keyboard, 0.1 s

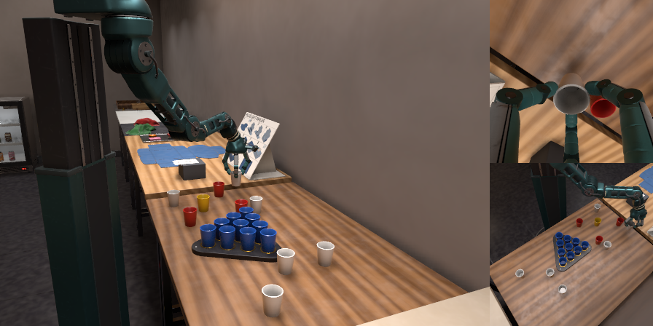R -34 474 1539, 0 100 0, -86 0 -51, 44, tips 0 -30 152, 26 15 152, -26 15 152. Base. Camera 1352, 0 27 96, 100 -1 0

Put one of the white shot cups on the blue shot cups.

> d2 r11 s19 e2 x15
